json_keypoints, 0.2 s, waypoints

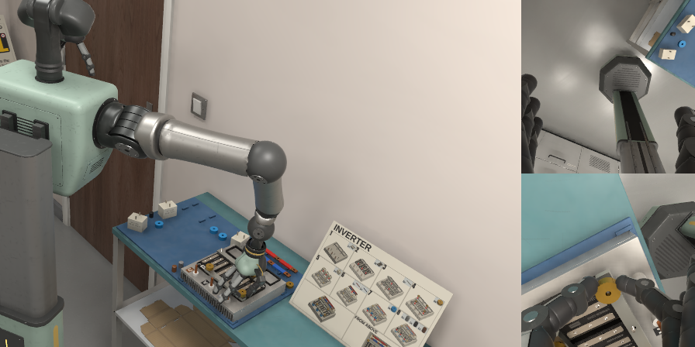R 196 -545 88, -8 7 -99, -67 73 10, 15, tips 0 -18 144, 23 84 143, 0 15 145, -23 79 145. L 436 208 547, 0 0 -100, 0 -100 0, 126, tips 0 76 145, 23 -74 147, 0 -74 147, -23 -74 147. Base. Camera -1083 -878 1239, 84 22 -49, 33 -93 14
{"right": {"points": [205.7, -553.1, 207.5, 207.5, -558.2, 86.3, 183.9, -532.3, 90.0], "thumb": [0.0, -18.3, 144.1], "index": [23.0, 84.5, 142.8], "middle": [0.0, 14.7, 145.3], "ring": [-23.0, 79.4, 144.7]}, "left": {"points": [436.6, 208.2, 667.4, 436.5, 135.4, 547.3, 436.4, 281.5, 547.5], "thumb": [0.0, 75.7, 144.9], "index": [23.0, -74.1, 146.5], "middle": [0.0, -74.1, 146.5], "ring": [-23.0, -74.1, 146.5]}, "base": [0.0, 0.0, 0.000]}

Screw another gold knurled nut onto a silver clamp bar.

{"right": {"points": [206.5, -550.8, 207.5, 204.7, -548.4, 87.1, 199.2, -529.3, 89.3], "thumb": [0.0, -10.2, 141.1], "index": [23.0, 88.7, 140.0], "middle": [0.0, 1.8, 140.3], "ring": [-23.0, 78.2, 145.2]}, "left": {"points": [438.0, 208.5, 666.9, 437.9, 135.4, 546.9, 437.8, 281.5, 546.9]}, "base": [0.1, -0.1, 0.000]}
